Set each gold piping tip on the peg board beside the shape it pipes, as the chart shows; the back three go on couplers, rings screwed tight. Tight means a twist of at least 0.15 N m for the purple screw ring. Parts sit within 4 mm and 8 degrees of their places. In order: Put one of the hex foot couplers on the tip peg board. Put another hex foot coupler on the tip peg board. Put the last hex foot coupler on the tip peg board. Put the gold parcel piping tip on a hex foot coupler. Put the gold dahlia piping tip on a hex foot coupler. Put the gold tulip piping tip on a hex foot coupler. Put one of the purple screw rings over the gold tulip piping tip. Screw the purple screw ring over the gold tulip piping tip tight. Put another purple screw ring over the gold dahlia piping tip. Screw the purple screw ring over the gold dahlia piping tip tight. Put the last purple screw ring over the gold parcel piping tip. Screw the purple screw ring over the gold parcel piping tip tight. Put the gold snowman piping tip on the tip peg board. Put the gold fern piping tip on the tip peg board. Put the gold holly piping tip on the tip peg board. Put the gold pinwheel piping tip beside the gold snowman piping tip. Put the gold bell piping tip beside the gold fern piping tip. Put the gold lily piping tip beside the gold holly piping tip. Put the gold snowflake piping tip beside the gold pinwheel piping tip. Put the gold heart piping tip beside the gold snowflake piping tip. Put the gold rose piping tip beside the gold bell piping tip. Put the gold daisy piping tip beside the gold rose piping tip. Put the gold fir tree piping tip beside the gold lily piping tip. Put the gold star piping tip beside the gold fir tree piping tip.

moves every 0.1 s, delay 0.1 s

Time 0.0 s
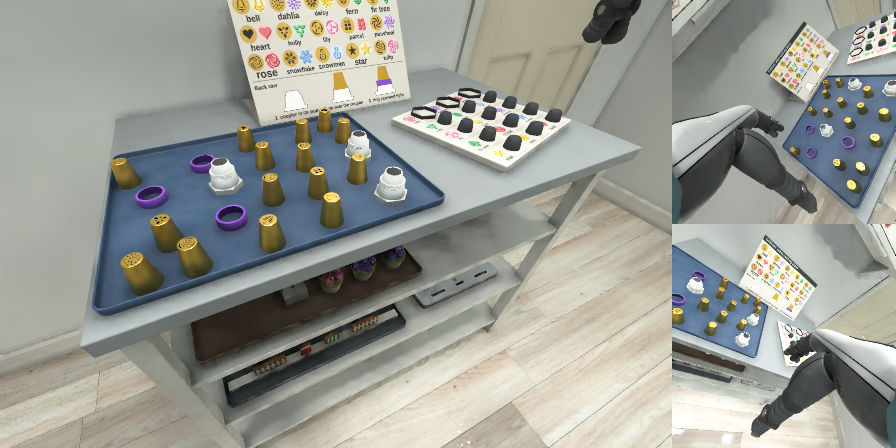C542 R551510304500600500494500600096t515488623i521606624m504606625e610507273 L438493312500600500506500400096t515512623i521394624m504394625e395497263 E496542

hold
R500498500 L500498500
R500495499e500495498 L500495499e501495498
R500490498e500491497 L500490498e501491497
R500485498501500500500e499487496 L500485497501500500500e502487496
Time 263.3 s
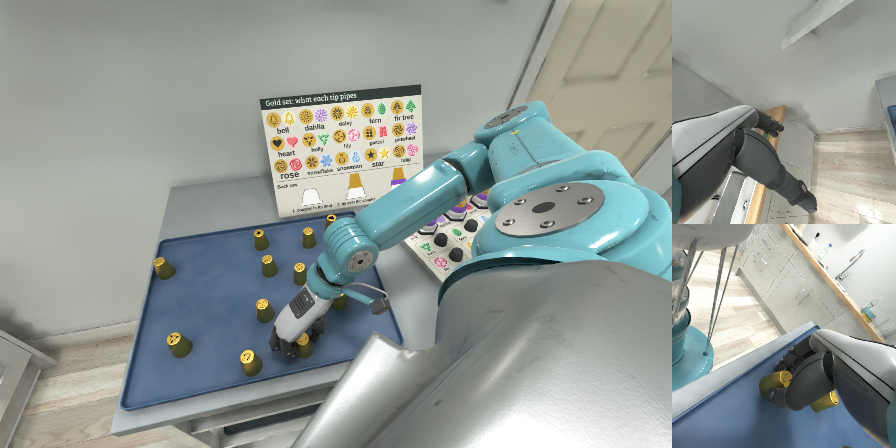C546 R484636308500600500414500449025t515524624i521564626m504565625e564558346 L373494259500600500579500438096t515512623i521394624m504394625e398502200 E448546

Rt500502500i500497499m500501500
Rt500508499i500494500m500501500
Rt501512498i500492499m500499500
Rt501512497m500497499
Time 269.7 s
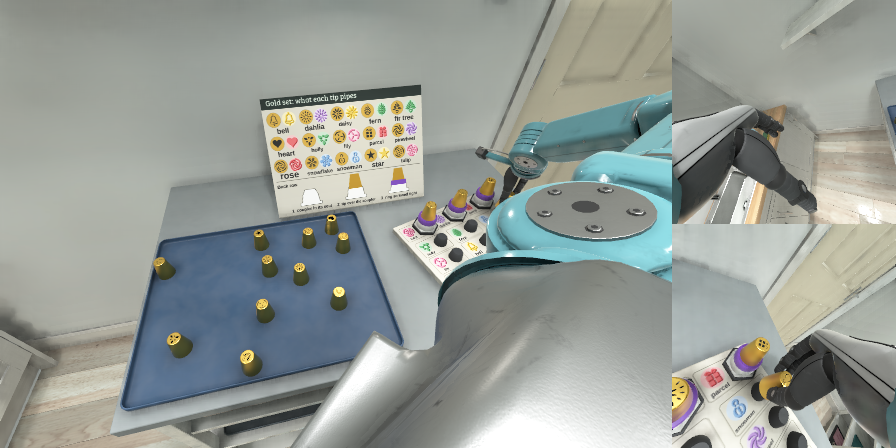C546 R608626397500600500570500572022t515526624i521562626m504564625e599534320 L373494259500600500579500438096t515512623i521394624m504394625e398502200 E448546

R501512499
R501509500
R500508501
R500507500
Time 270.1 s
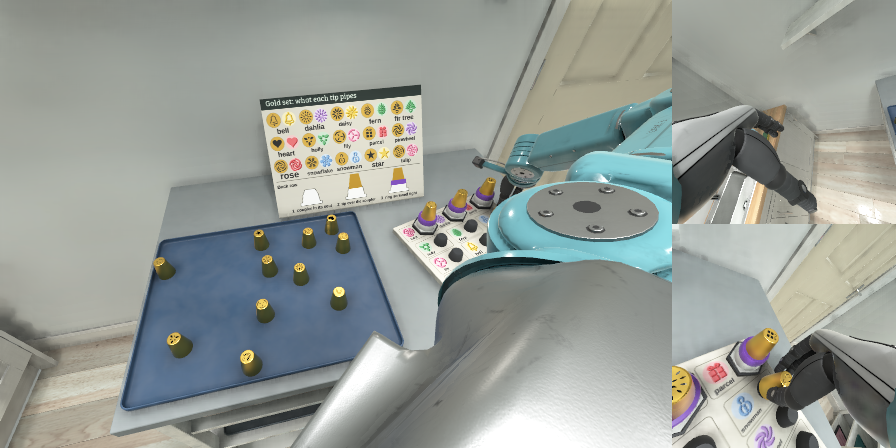C546 R608631397500600500570500572022t515526624i521562626m504564625e598536323 L373494259500600500579500438096t515512623i521394624m504394625e398502200 E448546

R500505500
hold
Rt503513497i499490497
hold
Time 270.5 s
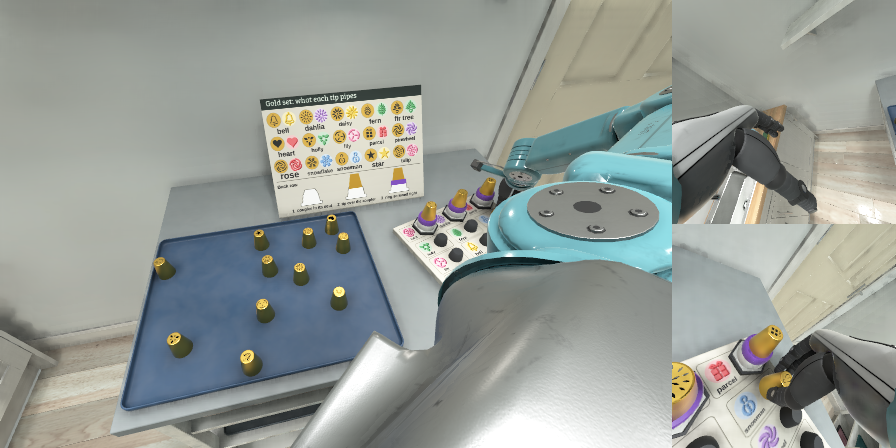C546 R608633397500600500570500572022t515526624i521562626m504564625e597536325 L373494259500600500579500438096t515512623i521394624m504394625e398502200 E448546

hold
R500501499t501507499i500495499m500499500
Rt499500500i501500500m500501500
R500501500500501500500t499499500i500501500
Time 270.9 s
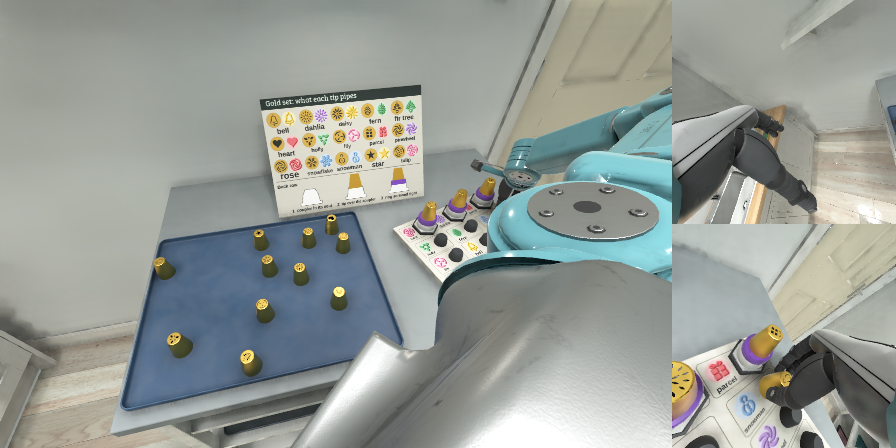C546 R608633397500600500570500572023t516525625i522562626m504564626e597536324 L373494259500600500579500438096t515512623i521394624m504394625e398502200 E448546

Rt499498500i500501500m500502500
Rt500498500i499502500m500503500
Rt500497500i500503500m500503500
Rt500493499i500512499m500509500
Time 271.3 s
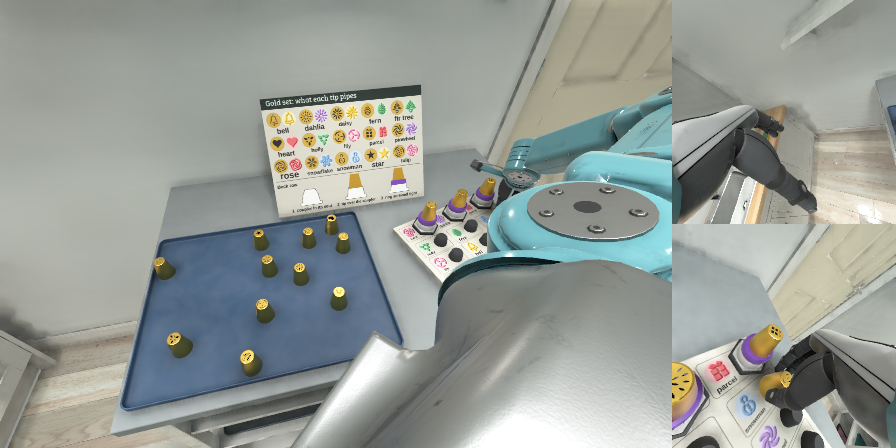C546 R608633397500600500570500571028t515522625i521565626m504567625e597537325 L373494259500600500579500438096t515512623i521394624m504394625e398502200 E448546

Rt500489500i500515500m500512500
Rt500493500i500512500
Ri500506500m500506500
hold
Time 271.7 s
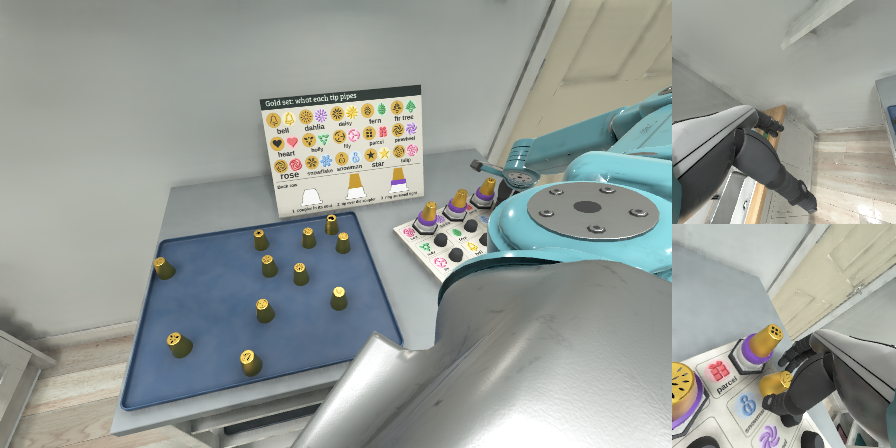C546 R608633397500600500570500571050t515514625i521579626m504579625e597537325 L373494259500600500579500438096t515512623i521394624m504394625e398502200 E448546

hold
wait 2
R500495500
R500489500e506498492
R500482500
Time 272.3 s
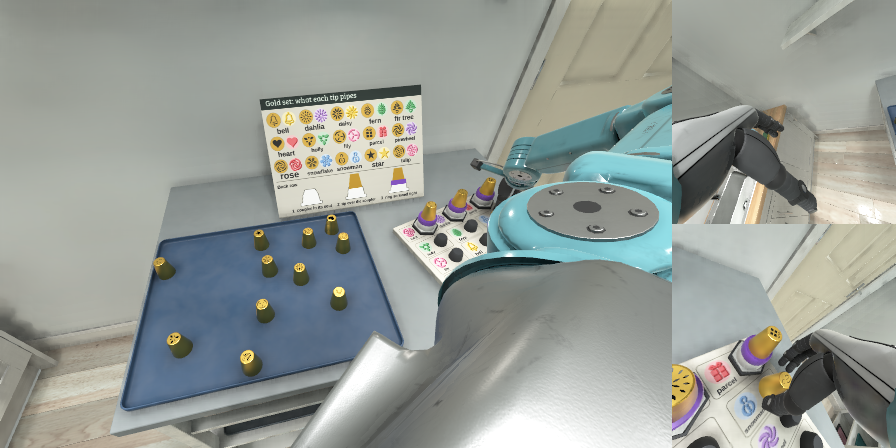C546 R608632397500600500570500571051t515514625i521579626m504579625e597536324 L373494259500600500579500438096t515512623i521394624m504394625e398502200 E448546

R500477500
R500473500
R500471500
R500471500
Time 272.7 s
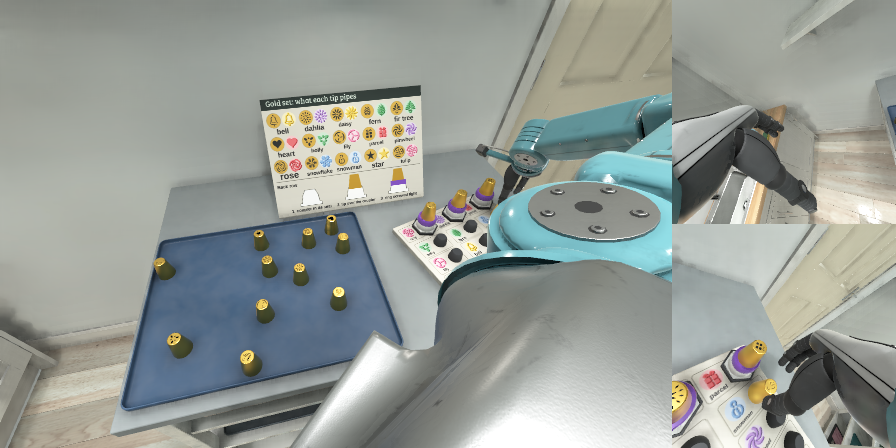C546 R608622397500600500570500571051t515514625i521579626m504579625e600534319 L373494259500600500579500438096t515512623i521394624m504394625e398503200 E448546

R500472499500499500500
R495477497500496500500
R489484494500493500500
R483490491500490500500
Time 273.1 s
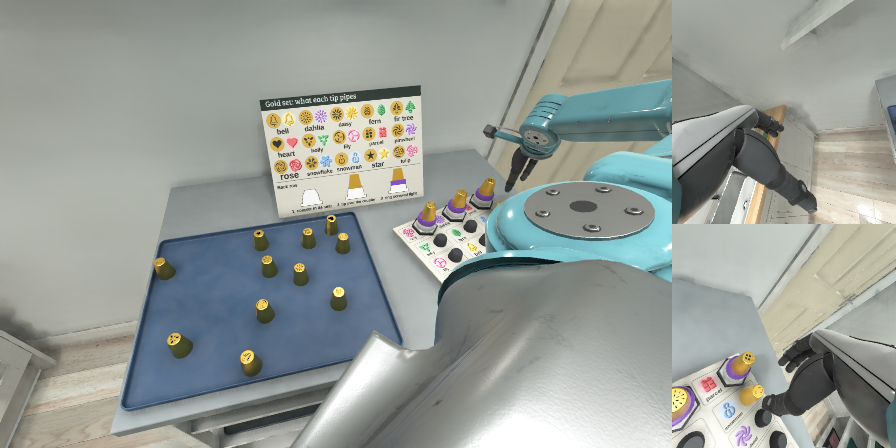C546 R606610395500600500566500575051t515514625i521579626m504579625e603528313 L373494259500600500579500438096t515512623i521394624m504394625e398502200 E448546

R480494488500487500500
R477498485500484500500e506496485
R474502484499483501500
R472504484499482501500
